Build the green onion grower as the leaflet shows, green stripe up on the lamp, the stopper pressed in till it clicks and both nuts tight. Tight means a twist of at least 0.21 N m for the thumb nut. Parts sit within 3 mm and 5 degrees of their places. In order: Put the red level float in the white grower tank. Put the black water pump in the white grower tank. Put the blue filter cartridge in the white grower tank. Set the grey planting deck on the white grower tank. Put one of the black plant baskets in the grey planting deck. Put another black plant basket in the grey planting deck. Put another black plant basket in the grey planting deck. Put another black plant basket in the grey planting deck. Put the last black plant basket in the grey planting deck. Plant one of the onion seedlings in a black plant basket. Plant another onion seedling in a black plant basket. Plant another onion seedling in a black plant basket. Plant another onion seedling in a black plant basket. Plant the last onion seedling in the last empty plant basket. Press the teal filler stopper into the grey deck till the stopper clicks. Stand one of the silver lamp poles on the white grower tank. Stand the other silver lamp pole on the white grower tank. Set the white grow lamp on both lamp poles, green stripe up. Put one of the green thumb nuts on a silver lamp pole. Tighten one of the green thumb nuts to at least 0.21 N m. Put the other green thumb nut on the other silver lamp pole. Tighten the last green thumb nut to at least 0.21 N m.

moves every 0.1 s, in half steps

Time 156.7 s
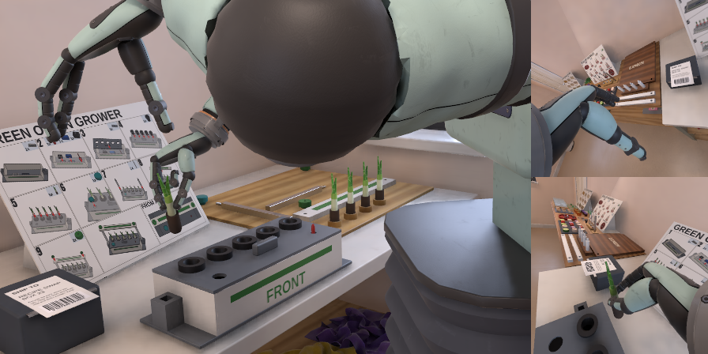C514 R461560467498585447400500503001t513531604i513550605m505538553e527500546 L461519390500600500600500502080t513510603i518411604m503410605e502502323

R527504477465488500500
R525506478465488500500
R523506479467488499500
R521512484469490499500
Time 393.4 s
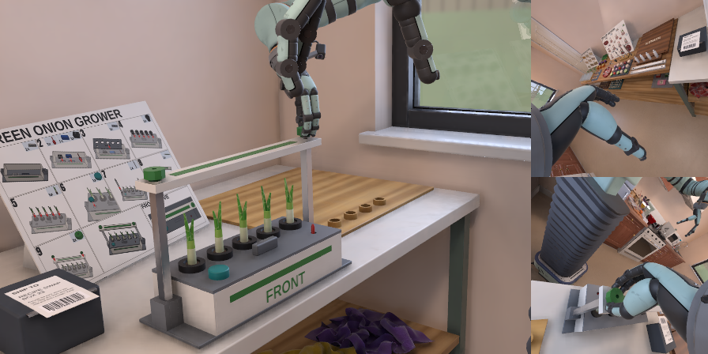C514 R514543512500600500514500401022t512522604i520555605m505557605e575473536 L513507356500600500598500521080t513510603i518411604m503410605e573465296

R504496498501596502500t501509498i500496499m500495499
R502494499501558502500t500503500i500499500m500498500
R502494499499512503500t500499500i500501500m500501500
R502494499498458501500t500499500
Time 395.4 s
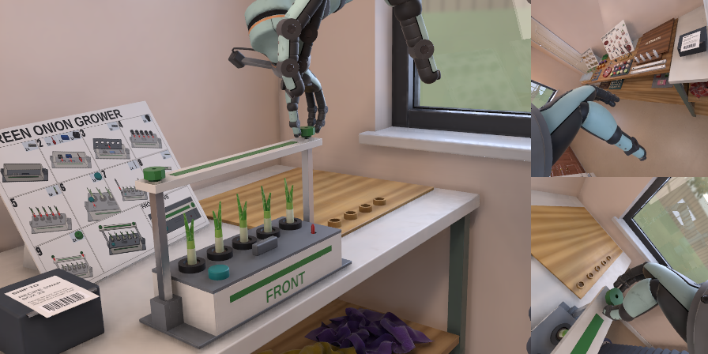C514 R513542513501600500563499578035t513516605i519563605m505563605e557472527 L513506356500600500598500521080t513510603i518411604m503410605e573465296

hold
Rt500503500i501497500m500498500
R503496497500504500500t500505500i501495500m500495500
R503496497500512500500t500505500i500495500
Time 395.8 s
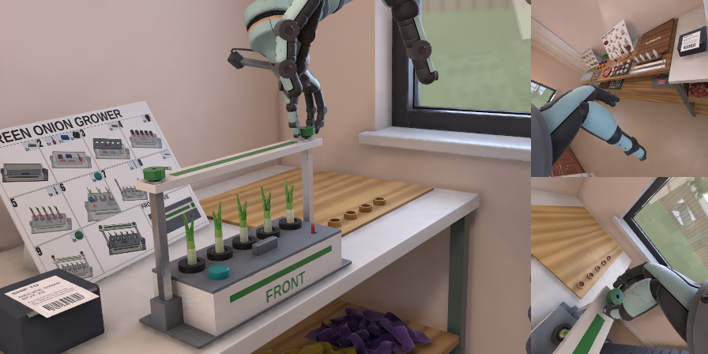C514 R513542513501600500563499577031t513518605i520561605m505561605e557472527 L513507356500600500598500521080t513510603i518411604m503410605e573465296

R504496498500546500500t500505500i500495500m500495500
R504498498500582500500t500504500i500496500m500495500
R502498499500598500500t501514496i499493498m500494498
R502498499500600500500t503528488i498487495m500487494
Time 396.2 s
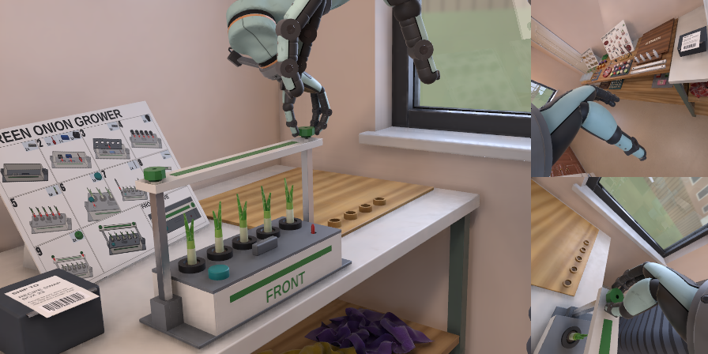C514 R513542513501600500594499534023t512521605i520556605m505557606e555475526 L513507356500600500598500521080t513510603i518411604m503410605e573465296

R503496501501602502500t505536482i497484493m499483491
R504496500501604502500t504532485i498485494m499483492
R504496500499602503500t504533484i498483494m499481492
R504496498499602503500t504531485m500482492
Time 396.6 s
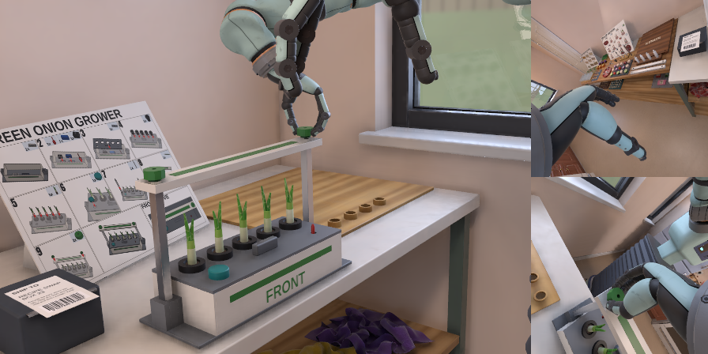C514 R514543513500600500590500457019t513524604i520555604m505557605e560480530 L513507356500600500598500521080t513510603i518411604m503410605e574465296

R504496498500602500500t504529487i498485495m500483493
R504496500500604500500t503525490i498488497m500486495
R502496499499604503500t502521492i498490497m499488496
R502496499499602503500t502517495i498492498m499490497
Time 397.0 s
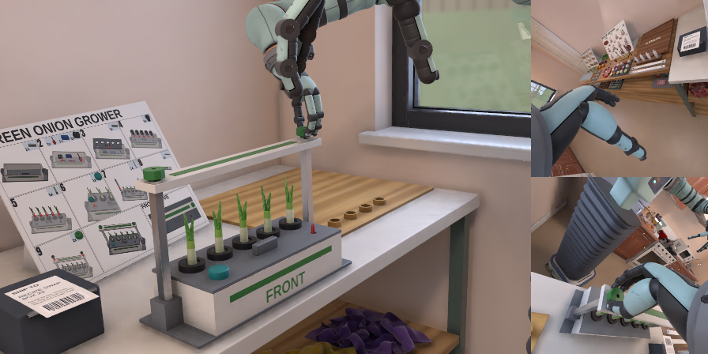C514 R514543513500600500532500405020t513524604i521555605m505558605e571477535 L513507356500600500598500521080t513510603i518411604m503410605e573465296

R504496498499602503500t502513496i498494498m500492497
R504496498501596502500t501509498i499496499m500494498
R504494498501558502500t500504499i500499499m500498499
R504492498499510503500t500501500i501500500m500501500
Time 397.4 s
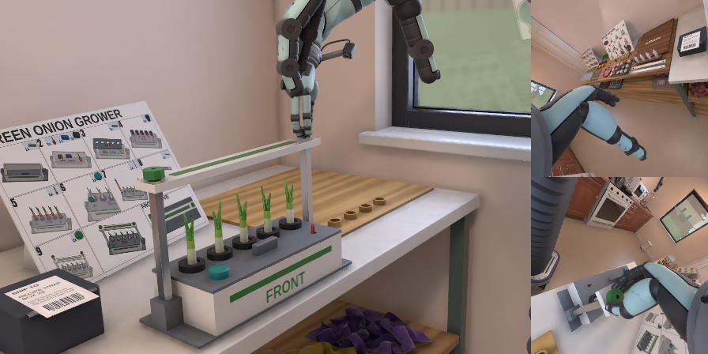C514 R514542512500600500469500405022t512522604i521555605m505558605e581463536 L513506356500600500598500521080t513510603i518411604m503410605e573465296

R501492497499458503500t500500499i500501500m500502500
R501494497501418502500t500499499i500502500m500502500
R502498499502400499500t500498500i500502500m500502500
R502498499502396499500t500494500i500506500m500505500
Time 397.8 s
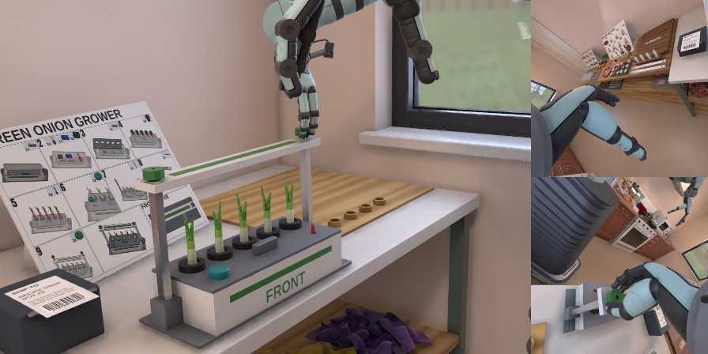C514 R514542513499600499519499402026t513520604i521558605m505561605e575475536 L513507356500600500598500521080t513510603i518411604m503410605e573465296

R501498497502396499500t500493500i499506500m500506500
R502496495502394499500t500495500i499504500m500503500
R502496495502394499500t500498500m500499500
R503496497503394501500
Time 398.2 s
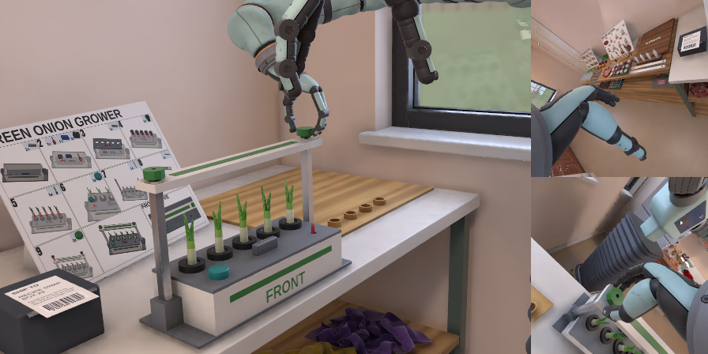C514 R514542513500600499584499445037t513515604i520563605m505565605e562481531 L513507356500600500598500521080t513510603i518411604m503410605e574465295

R503496497503394501500
R503496497502394499500
R504496498502394499500
R504496498502394499500
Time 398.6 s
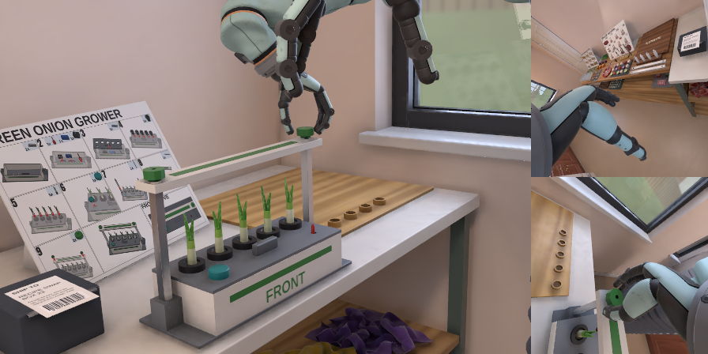C514 R513542513500600499598500522036t513515604i520563605m505563605e556477527 L513507356500600500598500521080t513510603i518411604m503410605e573465296

R503498497502396499500
R503500497503404501500
R504498498500440500500
R504496498500480500500
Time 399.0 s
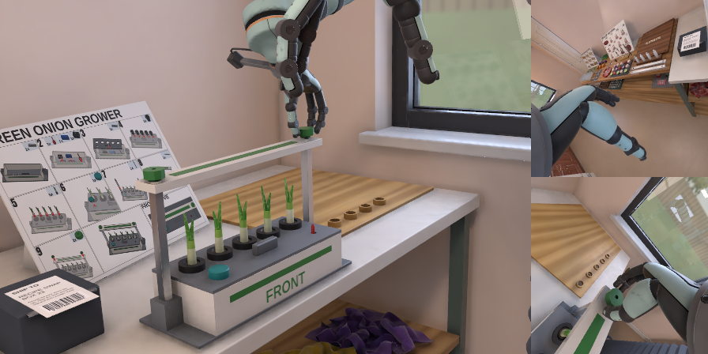C514 R513542512501600500564500577036t513515604i520563605m505563605e557472527 L513507356500600500598500521080t513510603i518411604m503410605e573465296

hold
hold
hold
hold
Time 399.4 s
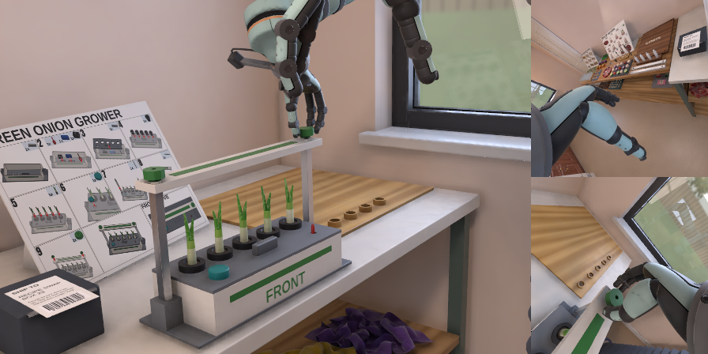C514 R513542512501600500563500578036t513515604i520563605m505563605e557472527 L513507356500600500598500521080t513510603i518411604m503410605e573465296

R504496498500502500500t500505500i500496500m500495500
R504498500500512500500
R504498498500546500500i500496500m500495500
R502496499500580500500t500504500i500496500m500495500
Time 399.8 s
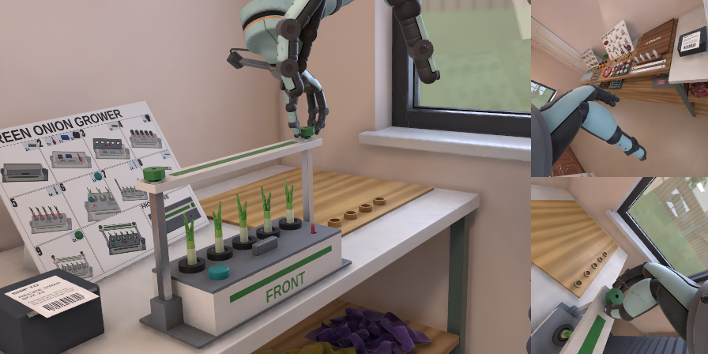C514 R513543512501600500575499566027t513519604i520559605m505559605e556474527 L513506356500600500598500521080t513510603i518411604m503410605e573465296

R500496500500598500500i500496500
R502498499501602502500t500503500m500499499
R504498498501602502500t501506499m500495498
R504498500500602500500t503522493i498491497m500488495
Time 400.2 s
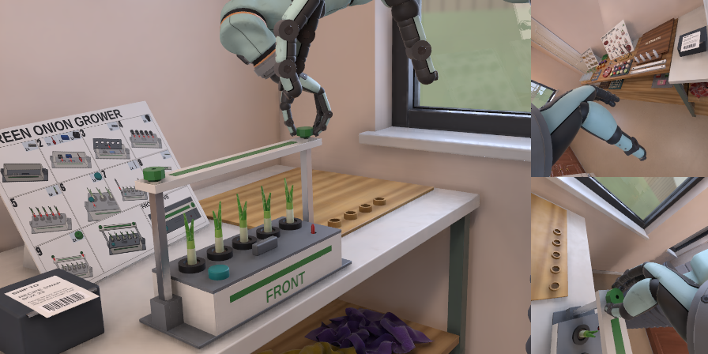C514 R513543513500600500600500495024t512520604i520556605m505558605e557478528 L513507356500600500598500521080t513510603i518411604m503410605e573465296

R504498500500604500500t505535484i497483494m499481491
R503498501500602500500t505537481i497482493m499479490
R503496501499602503500t505537482i498481493m499478490
R504496500499604503500t504535482i498482493
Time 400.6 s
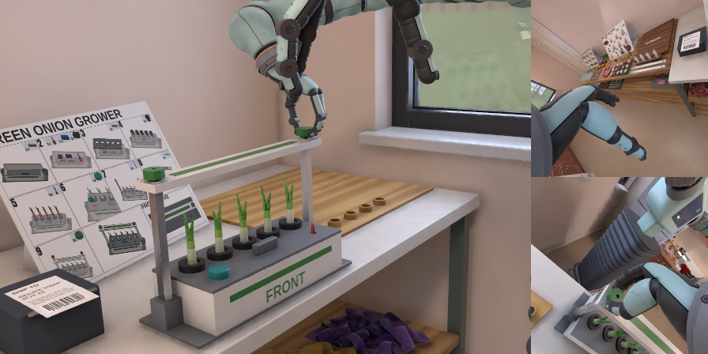C514 R514543513500600500567500425020t513523604i520555605m506557605e565481533 L513507356500600500598500521080t513510603i518411604m503410605e573465296

R504496498501604502500t504532485i498484494m498481492
R504496498501602502500t502527489i498489496m502485494
R504496498499602503500t501520493i498492498m503488496
R504496498499596503500t500514496i498495499m501491497
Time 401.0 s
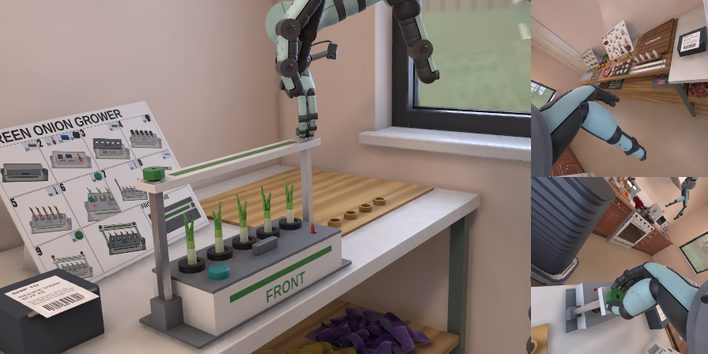C514 R514543512500600500493500400019t514523604i521554605m505556605e578470537 L513507356500600500598500521080t513510603i518411604m503410605e573465296

R504494498498558501500t500505499i499498500m499496499
R503492497500510500500t501500500i500500499m499500500
R501494497501458502500t501500499i500501499m499501499
R502496499501418502500t501499499i500501499m499502499
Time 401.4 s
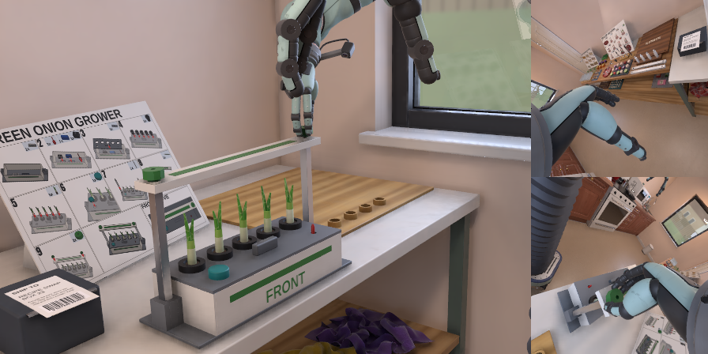C514 R514542512499600500482500402023t514521604i521555605m504558606e580467537 L513507356500600500598500521080t513510603i518411604m503410605e573465296

R503496501500400500500t500499499i500502500m499502499e448576497
R502496499500396500500t499494500i500506500m499505500
R502496495502396499500t498493501i500508501m501506500
R504498494502396499500t498495501i500506501m502504500
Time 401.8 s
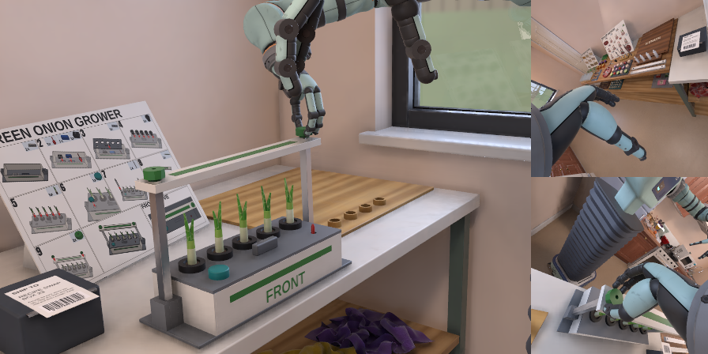C514 R514542513499600499555499417032t514516604i521561605m503562605e568480534 L513507356500600500598500521080t513510603i518411604m503410605e573465296

R503496497503394501500t499499501i500502501m502501500
R503496497503394501500
R503496497502394499500
R504496498502394499500
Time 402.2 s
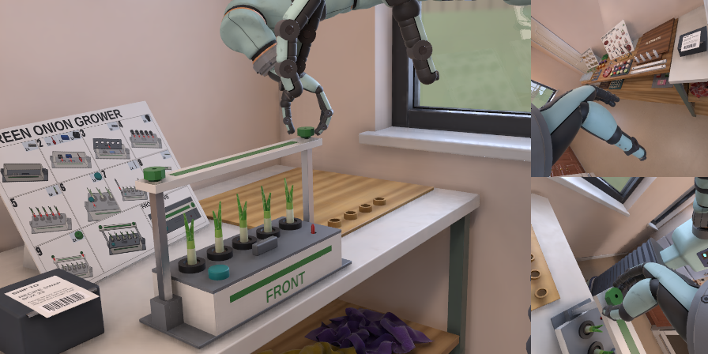C514 R513542513500600498598500481035t513515605i521563606m505563605e558480529 L513507356500600500598500521080t513510603i518411604m503410605e573465296

R504496498503394501500
R504496498503394501500
R504498498502396499500
R504500498502404499500
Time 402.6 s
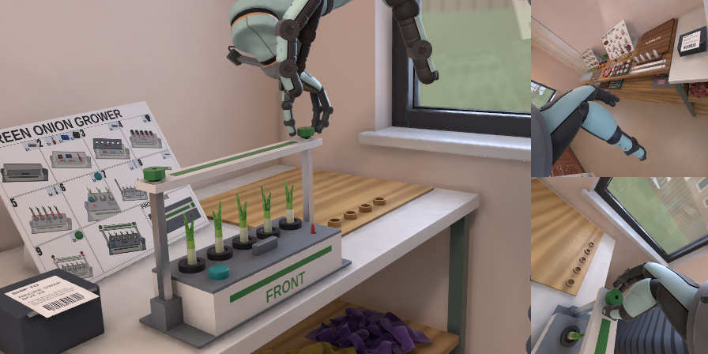C514 R513542513500600499581500558035t513515605i520563606m505563605e556474527 L513507356500600500598500521080t513510603i518411604m503410605e573465296

R504500498502440499500
R504498498500480500500
hold
hold
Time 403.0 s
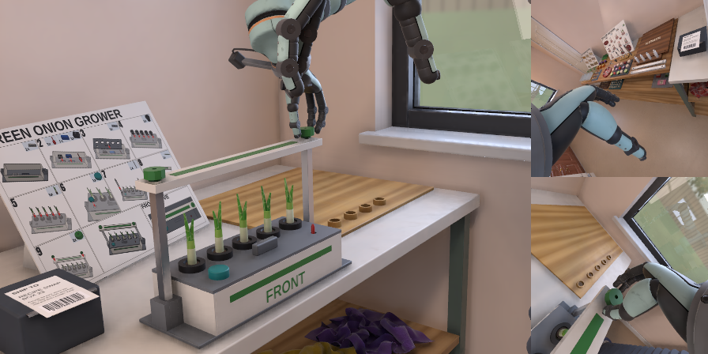C514 R513543513501600500563500578035t513515605i520563606m505563605e558473528 L513507356500600500598500521080t513510603i518411604m503410605e573465296

R502498499500504500500t500504500i500496500m500498500
R504498498500512500500t500506500i500494500m500495500
R504496498501544502500i499494500
R502496499501580502500t499506500i499495500m500495500
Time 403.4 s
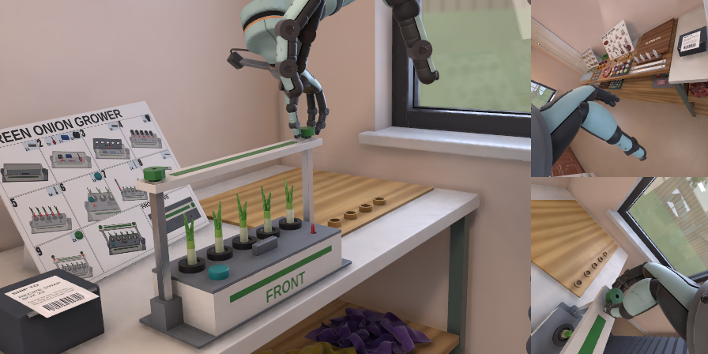C514 R513543513500600500575500567027t513519605i520558606m505560605e557474527 L513507356500600500598500521080t513510603i518411604m503410605e573465296

R502496499500598500500t499500500m500495500
R502498499500602500500t501515496i499492498m500494498
R502498499500602500500t504529488i498486495m499487494
R502498499500602500500t505533485i498485494m499485493
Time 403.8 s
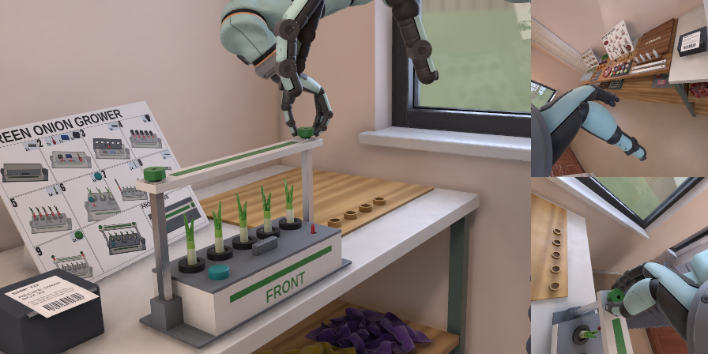C514 R513543513500600500600500495020t513523604i520554605m505558605e557479528 L513507356500600500598500521080t513510603i518411604m503410605e573465296

R504496498500604500500t504527489i498487495m499486494
R504496498500604500500t502525490i498486495
R504496498501602502500t501523491m500486495
R503496497501602502500t500521492i499488496m501489496
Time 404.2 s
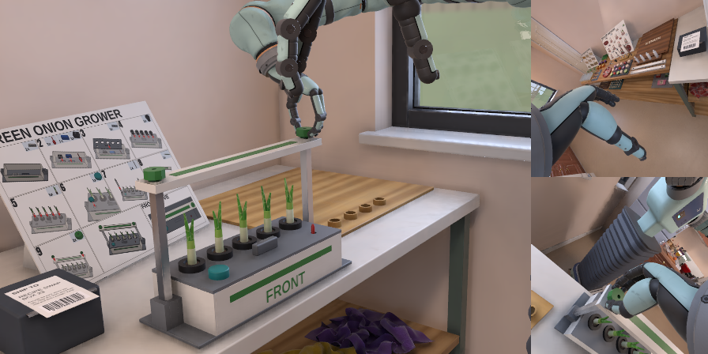C514 R514543513500600500567500425019t514524604i519555605m504558605e565481533 L513507356500600500598500521080t513510603i518411604m503410605e574465296

R503496497498604501500t500518494i499490497m501490497
R501496497499604503500t500516495i499491497m501492497
R501496497499604503500t500514496i499492498m500492498
R503496497498596501500t500511497i499495498m500494498
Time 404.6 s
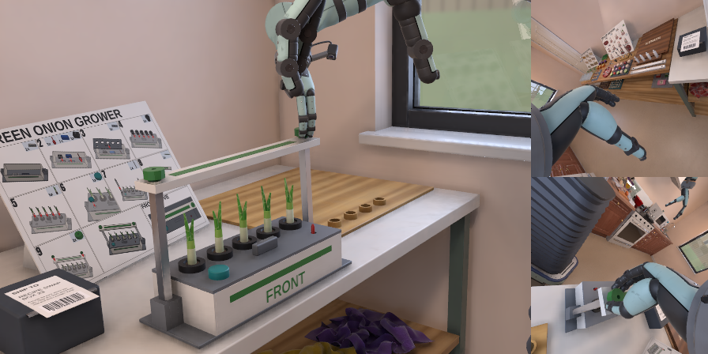C514 R514543512499600500493500400020t513523604i520554605m506558605e578471537 L513506356500600500598500521080t513510603i518411604m503410605e574465295

R504494498500558500500t500504499i500498500m500498500
R504492498501510502500t501500500i500501500m499500500
R502492499501456502500t501499500i500502500m500501500
R502494499500418500500t501499500i500502500m500502500
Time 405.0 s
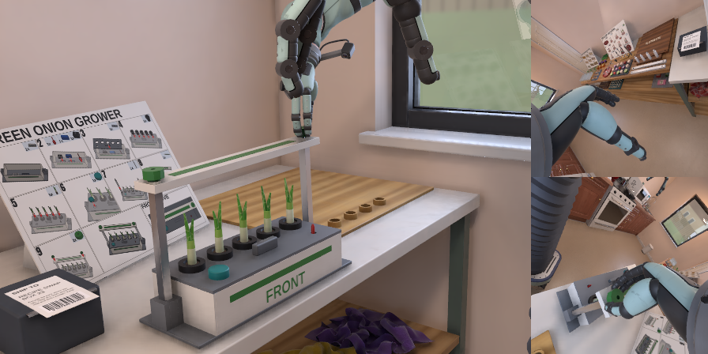C514 R514542512499600500482500402023t513521605i520555605m505559606e580467537 L513507356500600500598500521080t513510603i518411604m503410605e573465296

R504496500500402500500t500498500i500503500m500503500
R504498498500396500500t499494500i500506500m500506500
R503496497502394499500t499493500i500506500
R502496495504394498500t499495500m500502500
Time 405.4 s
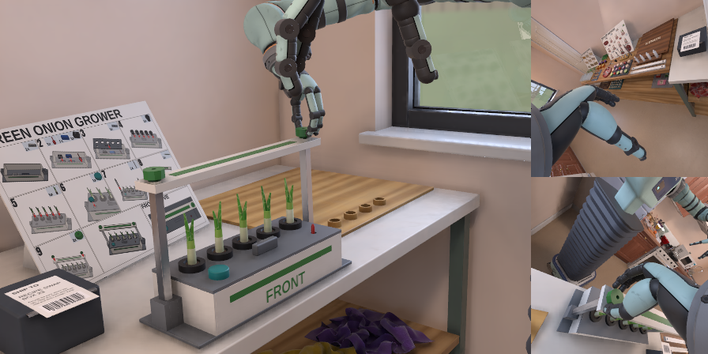C514 R514542513499600498556499417033t513517605i520561605m505564606e568482534 L513507357500600500598500521080t513510603i518411604m503410605e573465296

R502496495504394498500t500499500m500499500
R502496495502394499500
R503496497502396499500t500501500
R504496498502394499500
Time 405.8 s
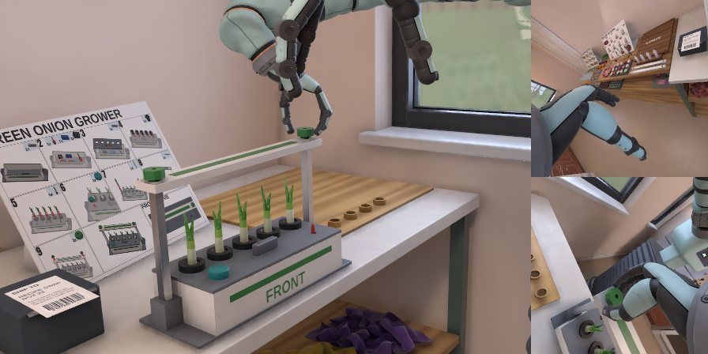C514 R513542513500600499598500481035t513515605i520563605m505563606e558480529 L513507356500600500598500521080t513510603i518411604m503410605e573465296

R504496498503394501500
R504496498503394501500
R504498498502396499500
R503500497502404499500
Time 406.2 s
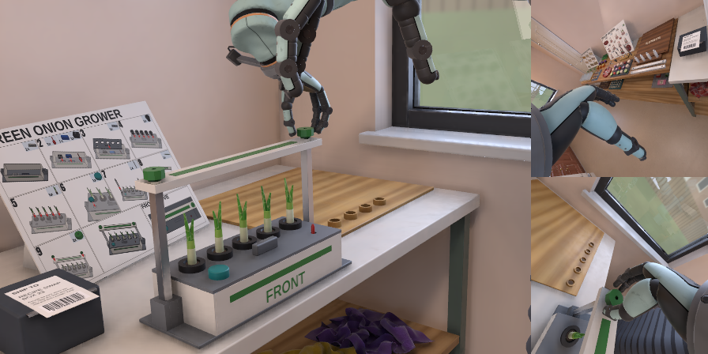C514 R513542513500600499581500558035t513515605i520563605m505563605e556474527 L513507356500600500598500521080t513510603i518411604m503410605e573465296

R503498497502442499500
R504496498500480500500
hold
hold
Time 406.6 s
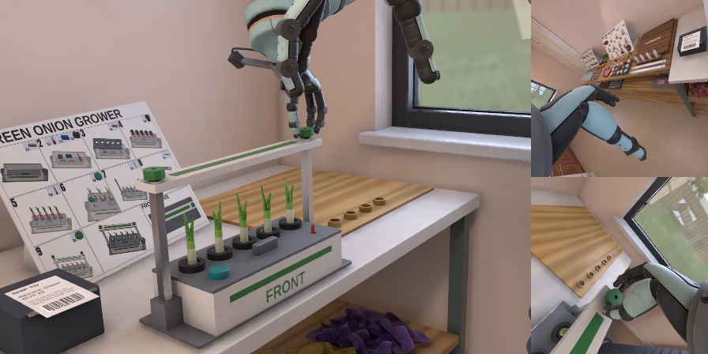C514 R513542512501600500563500578035t513515605i520563605m505563605e557473528 L513507356500600500598500521080t513510603i518411604m503410605e573465296

R502498499
hold
R504496498500502500500t500505500i500495500m500494500
R504498498500504500500
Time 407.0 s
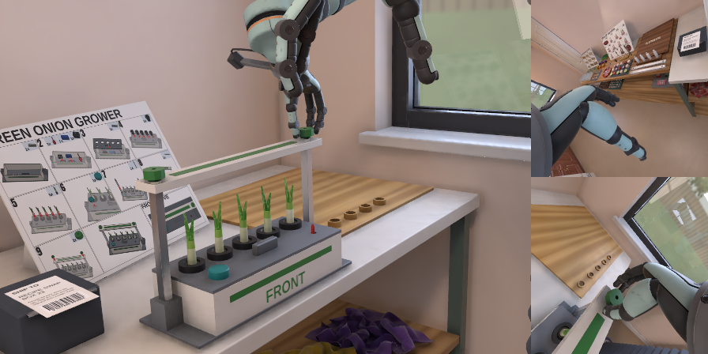C514 R513543512501600500563500577033t513516605i520562605m505562606e557473528 L513507356500600500598500521080t513510603i518411604m503410605e573465296

R504498498500526500500t500505500i500495500m500494500
R504498498500566500500t500505500i500495500m500496500
R502498499500592500500t500507498i499497499m500496498
R502498499500600500500t502522493i498490497m499489495
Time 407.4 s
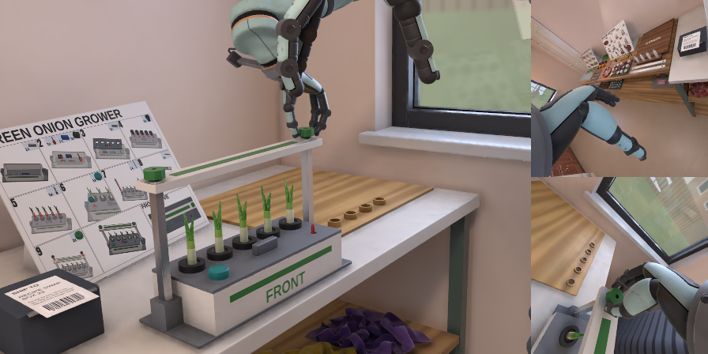C514 R513543512501600499590500543023t513521605i520556605m506558606e555476527 L513507356500600500598500521080t513510603i518411604m503410605e573465296

R503496501500602500500t504534484i497484494m499482491
R504496498500602500500t505535483i498483494m499481491
R504496498501602502500t505535483i498482494m499480491
R504496500501604502500t504533484
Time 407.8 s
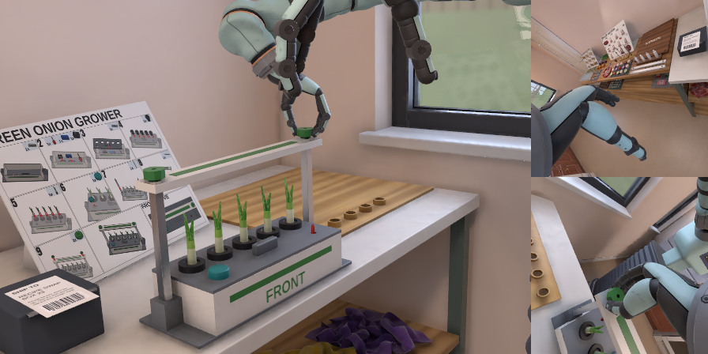C514 R513543513500600500594500466019t513524604i521555605m505557605e559481529 L513507356500600500598500521080t513510603i518411604m503410605e573465296

R504496500500604500500t503530487i497485495m499481492e547518527 Le498504501
R504496498500602500500t502525490i498489496m501485494
R502496499501602502500t502520493i498492497m501489496
R502498499499604503500t501514496i499495498m501491497
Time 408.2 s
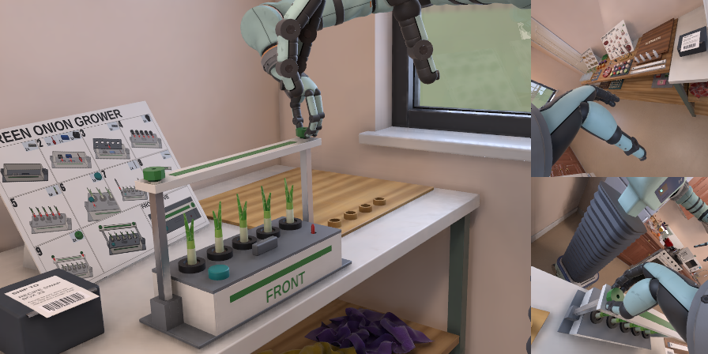C514 R514543512500600500542500409020t513523604i520554605m505557605e571482535 L513507356500600500598500521080t513510603i518411604m503410605e573465296

R504496498499604503500t500510497i499496499m500493498
R504496498499602503500t500508498i499497499m500494498
R504494498501580502500t500505499i500498500m500497499
R502492499t501501500i500499500m500499500
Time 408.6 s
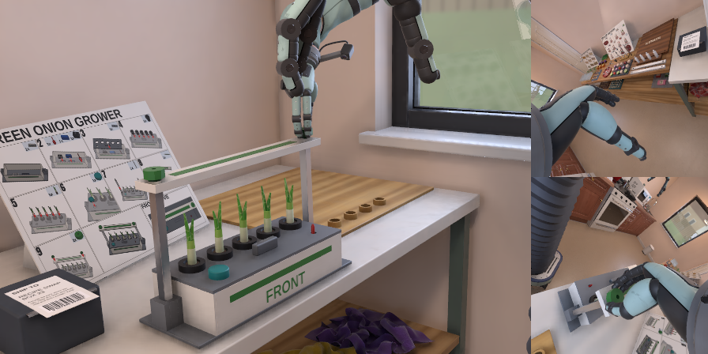C514 R514543512500600500471500404022t512522604i520555605m506557606e581465536 L513506356500600500598500521080t513510603i518411604m503410605e573465296

R501492497498482501500t501500500i500501500m500501500
R501492497498434501500t501499500i500502500m500501500
R504496500501408502500t500499500i500502500m500502500
R504498498503398501500t500498500i500503500m500503500
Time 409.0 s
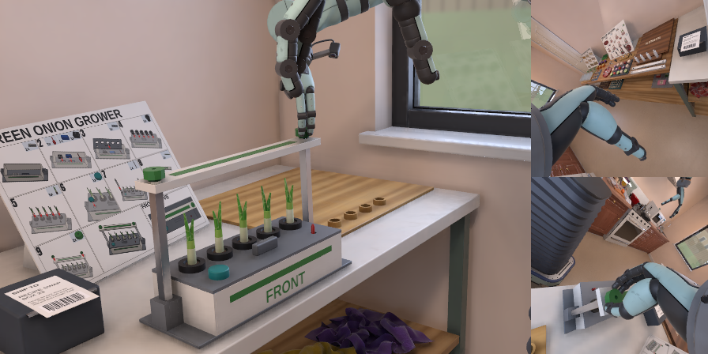C514 R514542512499600499509499400026t513520605i520557605m506559606e578476538 L513507356500600500598500521080t513510603i518411604m503410605e573465296

R503498497502394499500t499494499i500506500m500506499
R502496495502394499500t500494500i500507500m500504499
R502496495502394499500t500497500i500504500m500502500
R503496497503394501500i500501500
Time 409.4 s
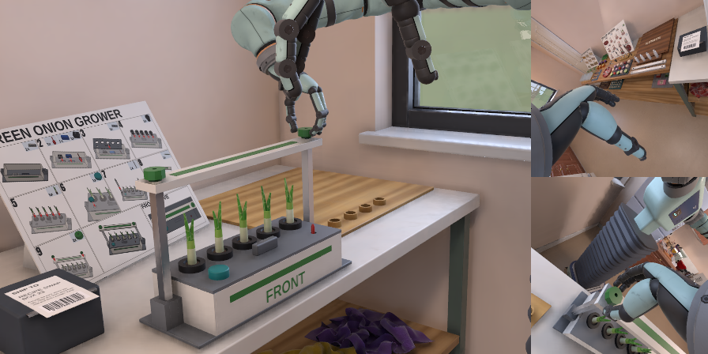C514 R514542513500600498577499437037t513515604i520564605m506564605e564484532 L513507356500600500598500521080t513510603i518411604m503410605e573465295

R503494497503394501500m500499500
R504496498504394498500
R504496500504394498500
R504496498502394499500
